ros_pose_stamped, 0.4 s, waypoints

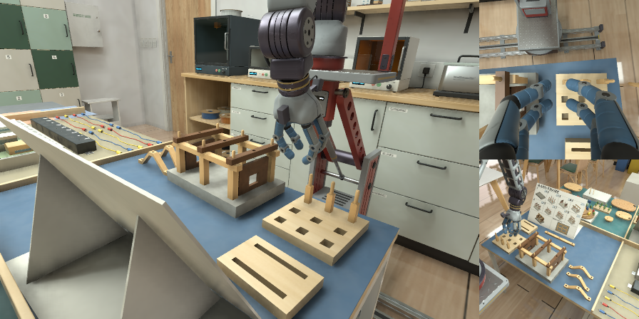R 561 184 154, -39 1 -92, 3 100 -1, 22, tips 18 -19 147, 18 19 147, -18 19 147, -18 -19 147. Base. Camera 1093 470 356, -70 -62 -36, -67 74 3
pose: {position: {x: 0.5613, y: 0.1842, z: 0.1537}, orientation: {x: -0.017, y: -0.980, z: 0.000, w: 0.198}}
gripper: {position: 0.0219}
thumb: {thumb_x: 0.0181, thumb_y: -0.0191, thumb_z: 0.1467}
index: {index_x: 0.0184, index_y: 0.0188, index_z: 0.1468}
middle: {middle_x: -0.0184, middle_y: 0.0190, middle_z: 0.1469}
ring: {ring_x: -0.0184, ring_y: -0.0192, ring_z: 0.1469}
base: {forward: 0.0000, left: 0.0000, turn_left: 0.000}

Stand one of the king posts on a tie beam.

pose: {position: {x: 0.5551, y: 0.1995, z: 0.0884}, orientation: {x: -0.016, y: -0.975, z: -0.004, w: 0.223}}
gripper: {position: 0.0218}
index: {index_x: 0.0184, index_y: 0.0190, index_z: 0.1470}
middle: {middle_x: -0.0184, middle_y: 0.0194, middle_z: 0.1470}
ring: {ring_x: -0.0184, ring_y: -0.0194, ring_z: 0.1472}
